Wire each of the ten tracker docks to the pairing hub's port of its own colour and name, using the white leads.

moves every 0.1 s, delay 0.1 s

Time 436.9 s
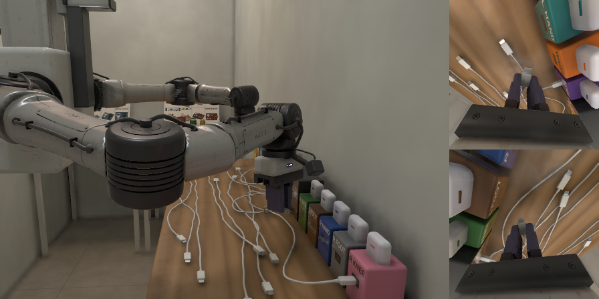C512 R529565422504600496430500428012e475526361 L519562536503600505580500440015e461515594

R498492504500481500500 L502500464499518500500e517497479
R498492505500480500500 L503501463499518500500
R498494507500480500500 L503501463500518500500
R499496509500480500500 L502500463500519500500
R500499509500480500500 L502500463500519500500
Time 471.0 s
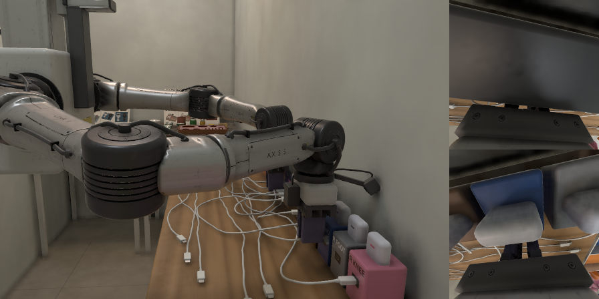C512 R540571398500600500508500400012e470527355 L535573473505600501508500400015e484521539

hold
R499500501500500501514 L499500501500500500515
R499500501500500501508 L499500501500500500506
hold
hold
L500500499
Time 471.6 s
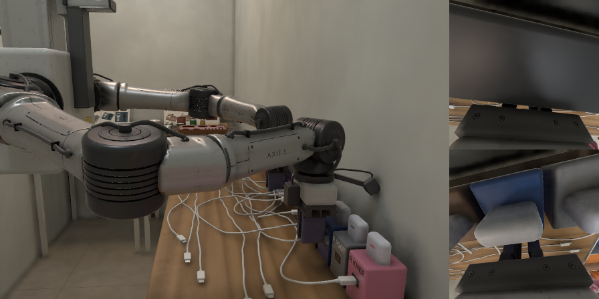C512 R540571398499600500508500400023e470527355 L534573474505600501508501400028e484521539

L501500497
hold
R500500500 L499499500
R501498500 L499497500
R500492499500500499500 L499495499
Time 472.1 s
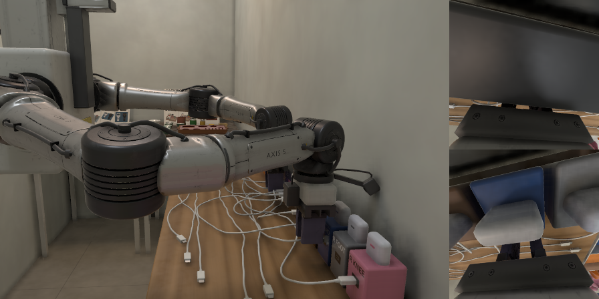C512 R540571398499600500508500400020e470527355 L534573473505600501508500400020e484520539

R498486499500500499520 L499493500500500500519
R496484498500501500500 L498490500
R496484498500502500500 L498487501
R496486497500507500500 L497484503500497500500
R495488496500513500500 L495482505500494500500
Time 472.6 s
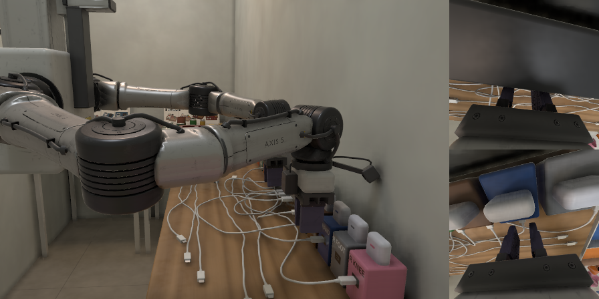C512 R538564397500600500505500400030e469524353 L533567473505600501509500400039e484517540

R494490495500517500500 L492482510500489500500
R493491494500519500500 L489484516500484501500
R492493492500520499500 L488489522500482501500
R491495492499519499500 L487494525500481500500
R490498491499519500500 L486498528500481500500
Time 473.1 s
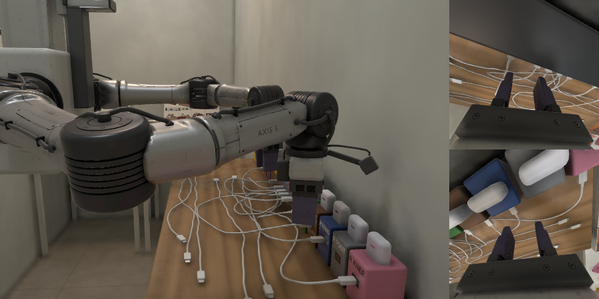C512 R535559394501600499473500404040e465523350 L528560481505600502533500406039e482513551

R490499491500519500500 L487500529500481500500
R491500490500519500500 L488501529500481501500
R491501490499519499500e489497490 L487502528500481501500
R491503490499519499500 L486502528500481500500
R491503490500519500500 L486502528500481500500
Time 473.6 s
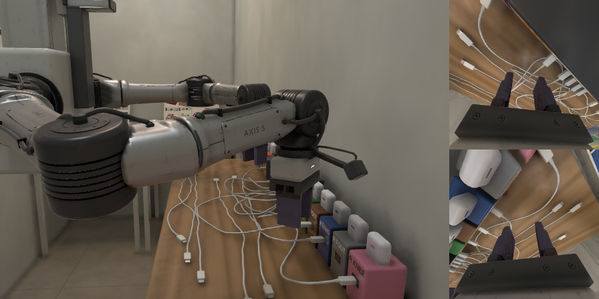C512 R530559388502600497441499419040e460523345 L521560496504600503564500423039e477514567

R491504491500520500500 L487502529500481501500
R492503491500520499500 L488502529500481501500
R492504490499519499500 L488504527501481500500
R491505490499519500500 L488506525501481500500
R491505491500519500500 L489508522500481500500
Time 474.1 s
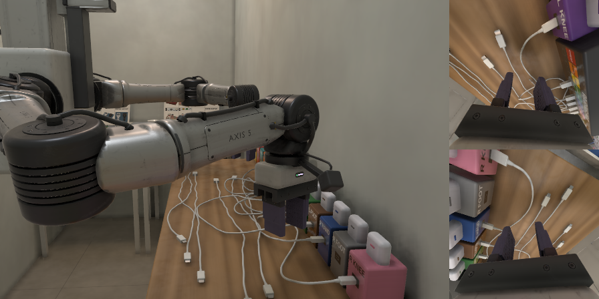C512 R525561383501600496416499445040e455523341 L514561511502600505587500450039e471515581

R492505491500519500500 L490509519500481500500
R492506491499519500500 L492510516500482501500
R492507491499519499500 L493509514500483501500
R492507491500517499500 L494508511500488500500
R492508491500515500500 L495506508500494500500
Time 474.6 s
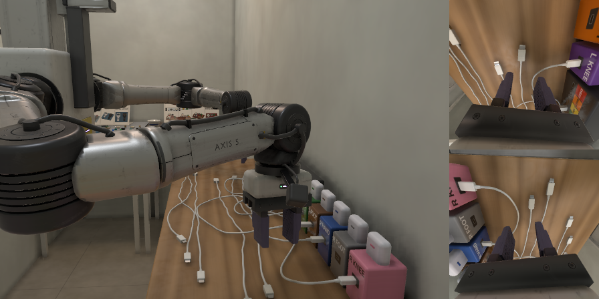C512 R521564378501600495402500478040e450524338 L510566520500600505598501481039e466518588

R493507493500509500500 L497504504500498500500
R496505495 L500502503500499500500
R498502498500501500500 L500502501
L500501501
R500500500 L500500500
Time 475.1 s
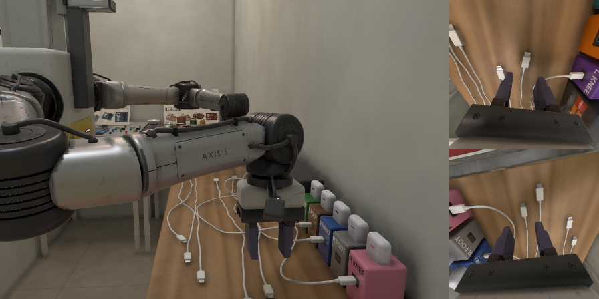C512 R518566376501600495401500489040e448525336 L508568522500600505599501485039e465518589

hold
hold
hold
R500506499500500500482 L501506501500500500485
R500514498e500500500 L501513502
R499521498 L501521502
